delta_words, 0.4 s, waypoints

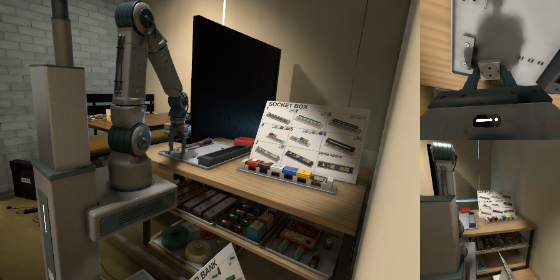R -131 293 1036, 0 100 0, 95 0 -32, 48. Base. Camera 323, 1 22 97, 100 -5 0

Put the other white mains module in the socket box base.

R right 2 up 44 near 1 close 10
